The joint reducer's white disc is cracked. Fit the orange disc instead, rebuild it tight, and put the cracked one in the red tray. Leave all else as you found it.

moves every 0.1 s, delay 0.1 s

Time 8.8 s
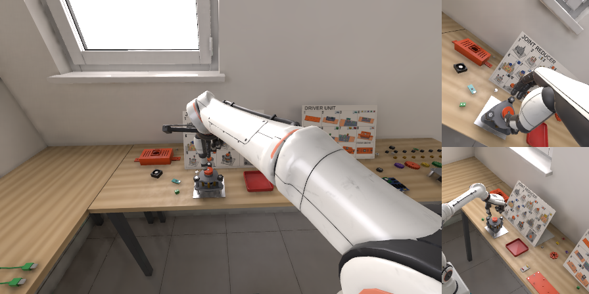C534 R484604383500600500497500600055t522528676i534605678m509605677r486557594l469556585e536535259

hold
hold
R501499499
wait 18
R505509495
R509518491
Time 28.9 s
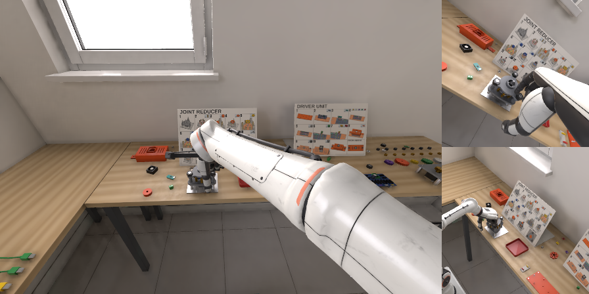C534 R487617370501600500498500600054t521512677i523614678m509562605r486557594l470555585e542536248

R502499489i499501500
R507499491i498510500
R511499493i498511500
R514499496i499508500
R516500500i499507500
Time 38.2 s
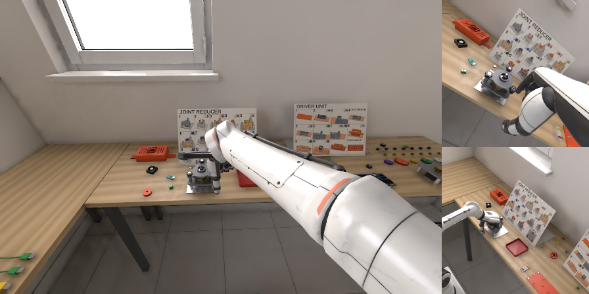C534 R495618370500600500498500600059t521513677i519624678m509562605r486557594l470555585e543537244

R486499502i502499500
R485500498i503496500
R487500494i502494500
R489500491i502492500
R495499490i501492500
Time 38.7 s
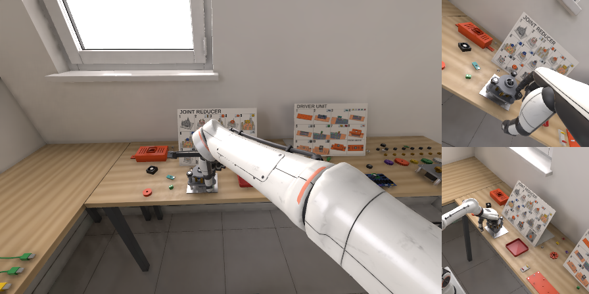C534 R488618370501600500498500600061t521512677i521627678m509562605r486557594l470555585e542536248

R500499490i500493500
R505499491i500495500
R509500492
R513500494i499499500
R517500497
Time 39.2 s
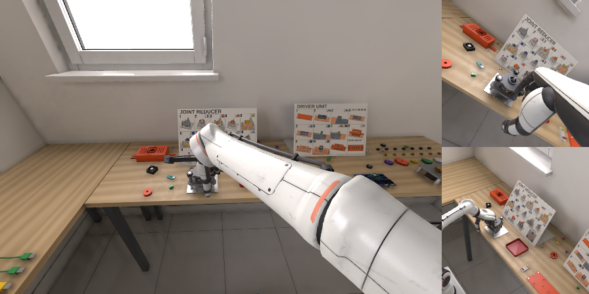C534 R488617366500600500497500600056t521512677i524618678m509562605r486557594l470555585e545537244

R518500502i496502500
R516499506i497506501
R512500509i497509501
R508500511i498511500
R504500508i499511500
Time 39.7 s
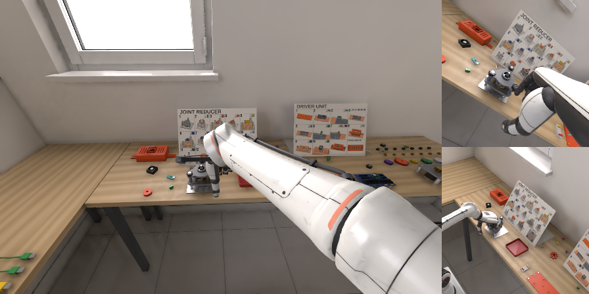C534 R495617366500600500497500600053t521513677i521613678m509562605r486557594l470555585e544538241

Ri500510499
Ri501506500
hold
Ri502501500
Ri502499500
Ri502498500
Ri501498500
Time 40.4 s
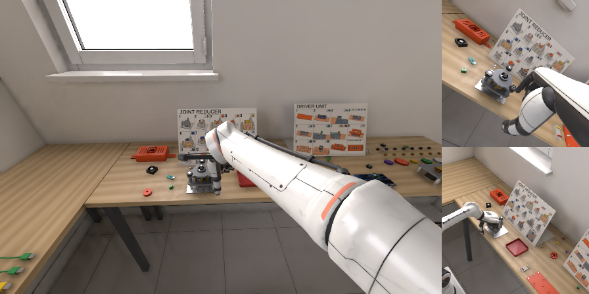C534 R496617368500600500498500600059t521512677i521624678m509562605r486557594l470555585e543538242

R502498500i501497500
R504497500
R504493500i501497500
R503488500
R502486500i500499500
R500487501
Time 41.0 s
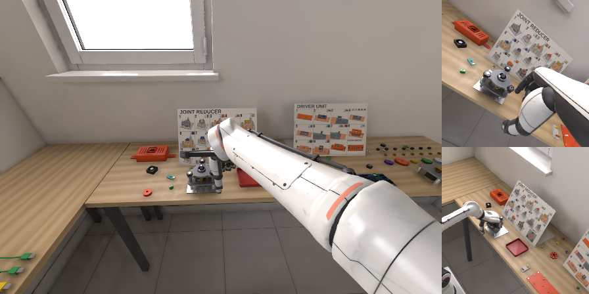C534 R498615368500600500498500600057t521512677i522620678m509562605r486557594l470555585e544538241

R496490507
R492492515
R486496524
R481498531
R481500533
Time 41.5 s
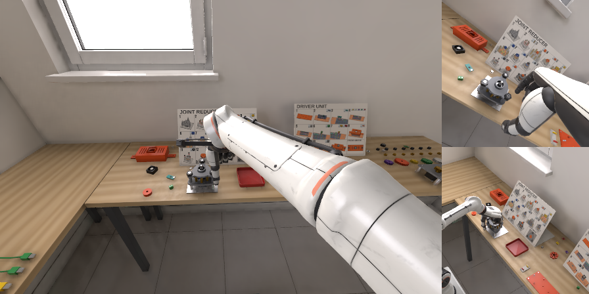C534 R494609375500600500498500600057t521512677i522620678m509562605r486557594l470555585e541536248

R483501530
R488504521
R493507513
R497505506
R500501501
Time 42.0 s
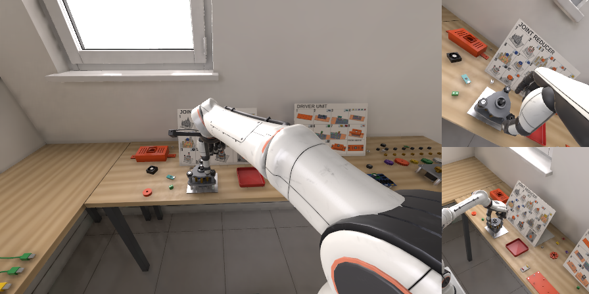C534 R486611388501600499497501600057t521512677i522620678m509562605r486557594l470555585e534536263

hold
hold
hold
hold
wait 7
R501505499
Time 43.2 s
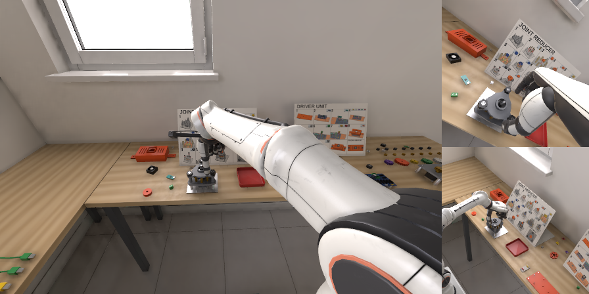C534 R486612389500600500497500600057t521512677i522620678m509562605r486557594l470555585e534536263

R501511498
R501512499
R501508500
R499506499
R496503500
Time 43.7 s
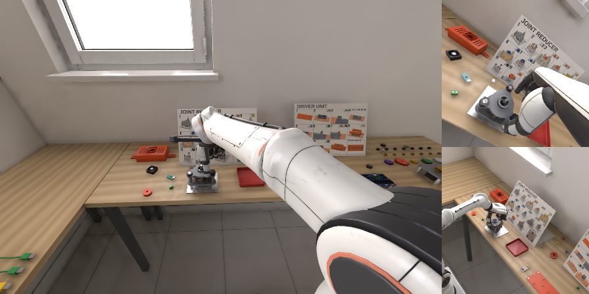C534 R486617389500600500497500600057t521512677i522620678m509562605r486557594l470555585e534536264

R493500503
R491499507
R489500507
R486499505
R483499501
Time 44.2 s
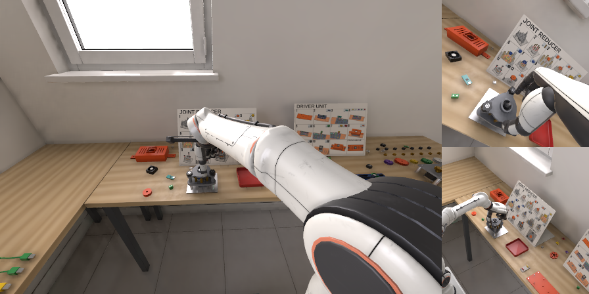C534 R482618391501600500498500600057t521512677i519620678m509562605r486557594l470555585e532536267

R483499497i503496501
R486500492i503493501
R490500490i502490501
R494500488i501489500
R500499488i501490500
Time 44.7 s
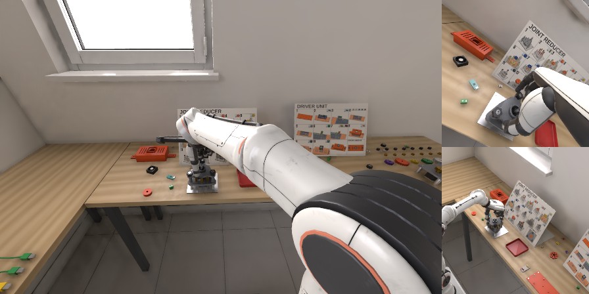C534 R475617390501600500498500600060t521512677i522625678m509562605r486557594l470555585e531536269

R506499489i500495500
R510499491i499500500
R513499495i498504500
R516499498i498505500
R518499502i497507500
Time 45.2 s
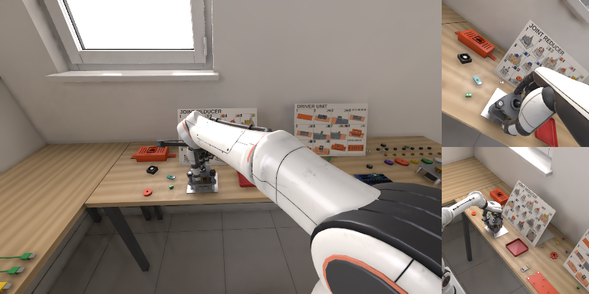C534 R477618385500600500497500600054t521513677i523614678m509562605r486557594l470555585e534536264

R516499506i498509500
R512499509i498511500
R507499511i498512499
R501499511i499511499
R496500511i500508499
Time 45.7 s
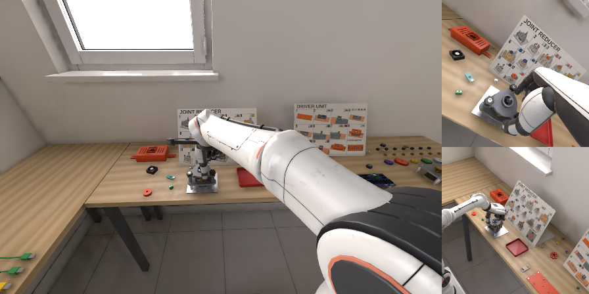C534 R484617388500600500497500600056t521513677i520619678m509562605r486557594l470555585e534536264

R491500508
R488499504i501500500
R486499500i502497501
R485499498i502495501
R487499494i502492501
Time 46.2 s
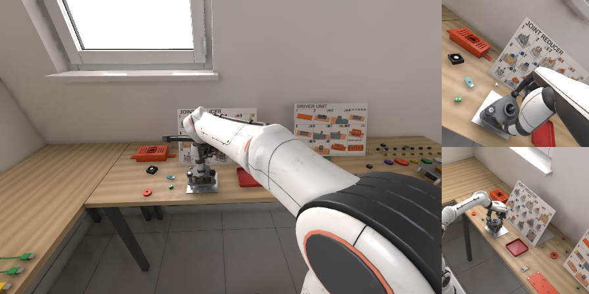C534 R479618392501600500498500600062t521512677i519629677m509562605r486557594l470555585e531536269

R490500491i502491501
R495500489i501490500
R501499488i501491500
R506499489
R510499492
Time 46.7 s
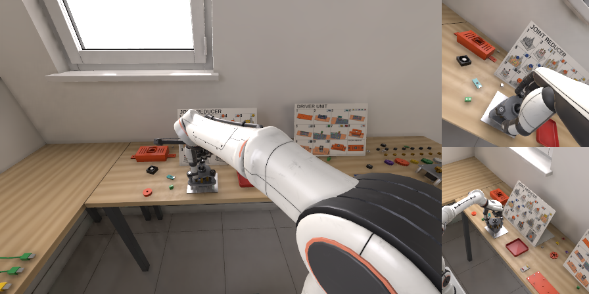C534 R474618388501600500498500600056t521512677i522619678m509562605r486557594l470555585e532536267

R514499495i499499500
R517499498i497501500
R518499502500501500500
R516499505i497507500
R512500508i498509500
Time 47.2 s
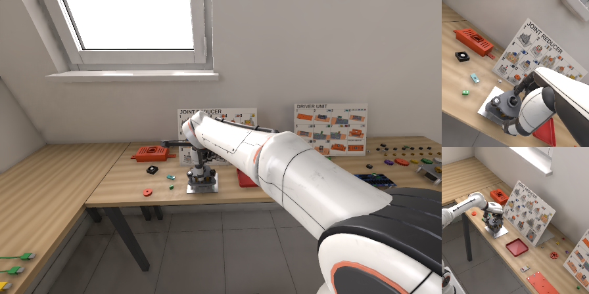C534 R480617385500600500497500600053t521513677i522612678m509562605r486557594l470555585e534536263

R507499511i498511500
R501499511i499509500
R496500510i500508500
R491500507
R487499505i502502500
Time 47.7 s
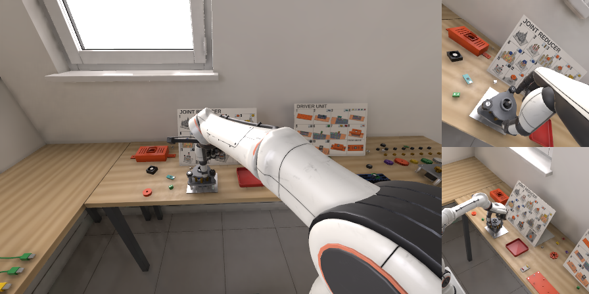C534 R483618390500600500498500600058t521513677i519622678m509562605r486557594l470555585e533536266

R485499501
R484499498i503496500
R486499494i503493500
R490500491i503491500
R495499488i502491501
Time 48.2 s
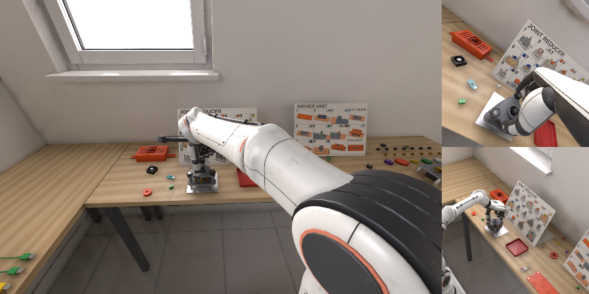C534 R476617391500600500498500600061t521512677i521627677m509562605r486557594l470555585e531536269

R500499488i500491501
R505499490
R509499492i499497500
R514499495
R518499498i498500499
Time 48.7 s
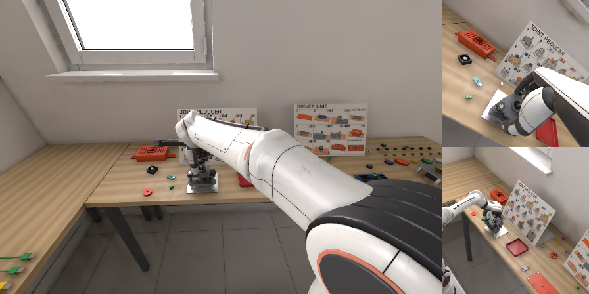C534 R476618386500600500497500600056t521512677i524617678m509562605r486557594l470555585e533536265

R519499502i497504500
R516499505i497507500
R511500508i498509500
R507500510i498510500
R504499507i500509500
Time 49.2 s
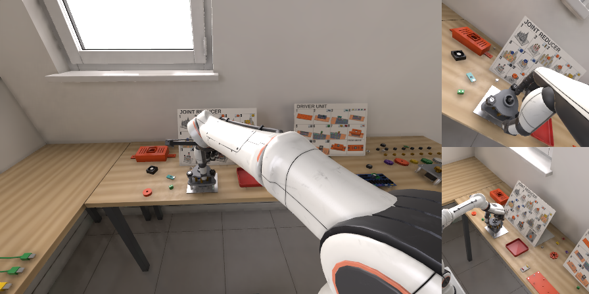C534 R483617387500600500497500600054t521513677i520615678m509562605r486557594l470555585e534536263

Ri500509500
Ri501502500
Ri501499500
Ri501498500
Ri501497500
R500500499
Ri501497500
Ri501497500
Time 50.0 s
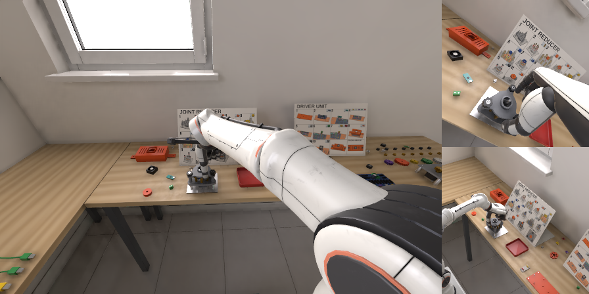C534 R484618389500600500498500600058t521512677i521622678m509562605r486557594l470555585e534536264

R500499499i501497500
Ri501497500
hold
R499499501i501497500
R496499505
R492500507
R488500507
R484499504i504501501
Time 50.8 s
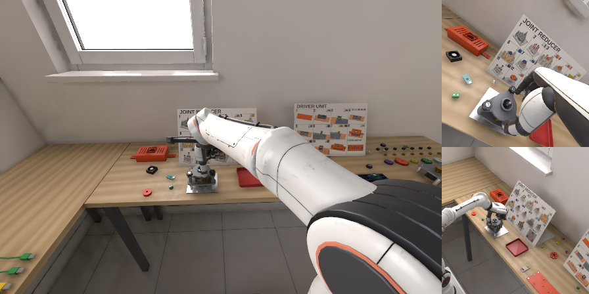C534 R483618390500600500499500600056t521512677i519618677m509562605r486557594l470555585e532536266

R481499499
R483499494i505493501
R487500491i503489501
R492500489i501489501
R498500489i500492500
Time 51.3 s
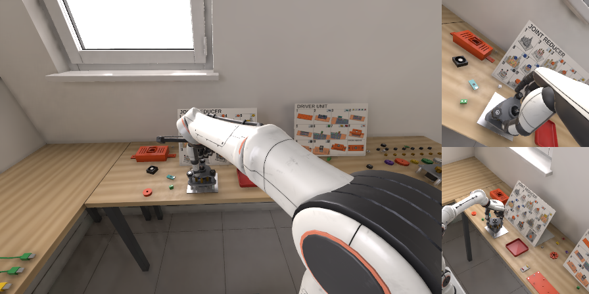C534 R475617390501600500498500600059t521512677i524623678m509562605r486557594l470555585e531536269

R503499490i498500500
R507498491i498504499
R511499493
R515499496i498503500
R518499500i497503500
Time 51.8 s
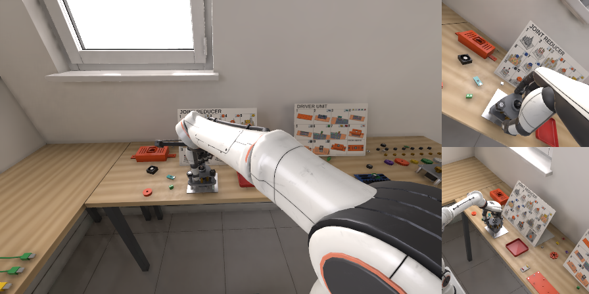C534 R476618385500600500497500600056t521513677i524618678m509562605r486557594l470555585e533536265

R519499504i496506500
R515499508i497509500
R510500511i498511500
R504500512i499511499
R498500511i500510499
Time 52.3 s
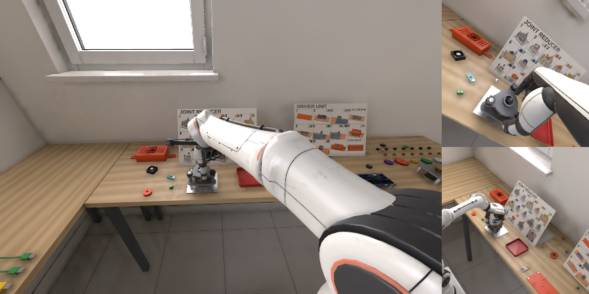C534 R483617387500600500497500600055t521513677i520616678m509562605r486557594l470555585e534536263

R493500509i501507499
R489499507
R486499504i502501500
R484500500i503498501
R485499495i503495501
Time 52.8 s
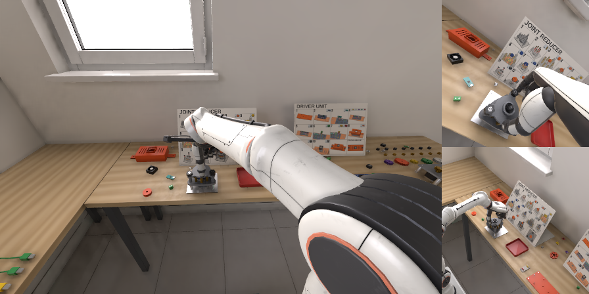C534 R480618392500600500498500600061t521513677i519628677m509562605r486557594l470555585e531536268

R488499492i503492501
R492499490i501491501
R497500489i500491501
R503499490i500494500
R508499491i499498500
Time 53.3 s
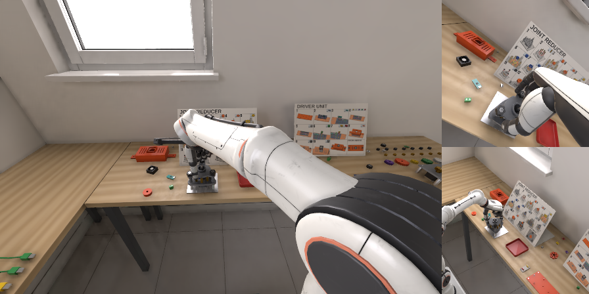C534 R474618388500600500498500600057t521512677i522620678m509562605r486557594l470555585e531536267

R512499493
R515499496
R518499500i497502499
R518499504i497505499
R514500508i497508499
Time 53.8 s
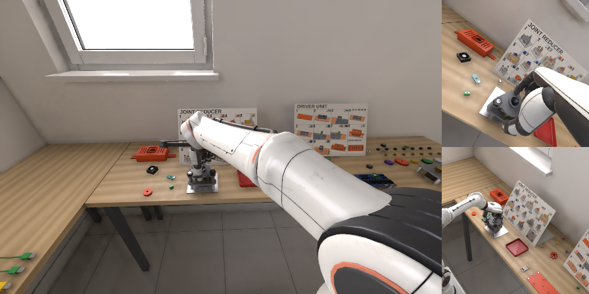C534 R480617385500600500497500600054t521513677i523613678m509562605r486557594l470555585e534536263

R510500510i498510500
R505500509i499511500
R502500505i500510500
Ri501507500
hold
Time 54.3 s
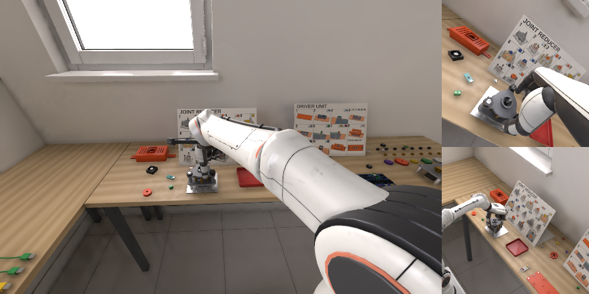C534 R484618388500600500498500600058t521513677i520622678m509562605r486557594l470555585e534536264

hold
Ri501500500
Ri501499500
R502498500i502498500
R504497500i502498500
R504494500i501497500
R503489499
